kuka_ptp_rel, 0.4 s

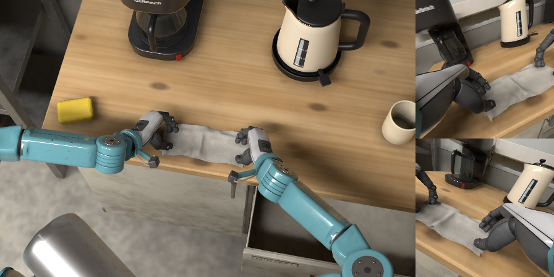R joints 119 63 -122 116 -128 31 -96, 559 -210 918, 11 42 -90, 99 1 12, 27, tips 16 26 125, 24 68 125, 7 68 125. L joints 102 23 -100 107 39 -60 110, 561 -32 918, 11 -43 -90, -99 -2 -12, 26, tips 15 -26 125, 24 -67 126, 7 -67 125. Torso joints 226. Camera -5 -269 2344, 37 9 -92, 19 -98 -2

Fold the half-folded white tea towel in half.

R: PTP_REL {A1 0.03, A2 0.13, A3 -0.01, A4 0.11, A5 -0.04, A6 0.01, A7 -0.01}
R: GRIP(29.3)
R: SET_thumb({thumb_x -0.9, thumb_y 0.3, thumb_z -1.1})
L: PTP_REL {A1 1.60, A2 -0.08, A3 0.76, A4 2.13, A5 0.10, A6 -2.88, A7 0.19}
L: GRIP(27.0)
L: SET_thumb({thumb_x -0.7, thumb_y -0.2, thumb_z -1.1})
